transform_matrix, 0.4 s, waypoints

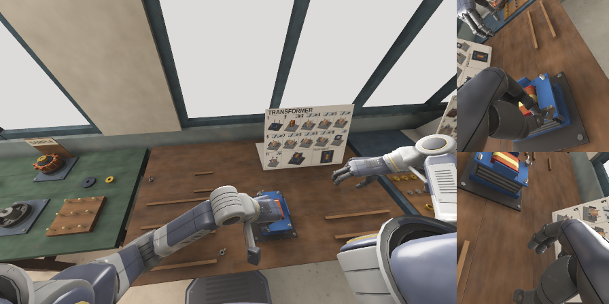R 345 -490 937, 0 0 -100, 36 93 0, 60, tips 15 9 124, 24 84 125, 6 85 125, -10 41 66, -22 39 59. L 246 -147 920, 1 -6 -100, -16 98 -6, 0, tips 15 -41 125, 17 -55 125, 7 -45 63, -10 -42 57, -22 -41 51. Base. Camera 109 -11 1454, 65 -7 -76, -10 -99 0
right matrix: -0.934 0.357 -0.005 0.345 0.357 0.934 -0.001 -0.490 0.004 -0.002 -1.000 0.937; gripper: 0.060; thumb: 0.015 0.009 0.124; index: 0.024 0.084 0.125; middle: 0.006 0.085 0.125; ring: -0.010 0.041 0.066; little: -0.022 0.039 0.059
left matrix: -0.986 -0.165 0.013 0.246 -0.165 0.984 -0.062 -0.147 -0.002 -0.063 -0.998 0.920; gripper: 0.000; thumb: 0.015 -0.041 0.125; index: 0.017 -0.055 0.125; middle: 0.007 -0.045 0.063; ring: -0.010 -0.042 0.057; little: -0.022 -0.041 0.051
base: 0.000 0.000 0.000

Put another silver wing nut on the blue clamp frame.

right middle: 0.007 0.084 0.125; ring: -0.010 0.041 0.065; little: -0.021 0.039 0.059
left matrix: -0.966 -0.256 0.025 0.251 -0.257 0.964 -0.069 -0.158 -0.007 -0.073 -0.997 0.916; thumb: 0.017 -0.051 0.121; index: 0.018 -0.045 0.121; ring: -0.010 -0.042 0.056; little: -0.021 -0.040 0.053
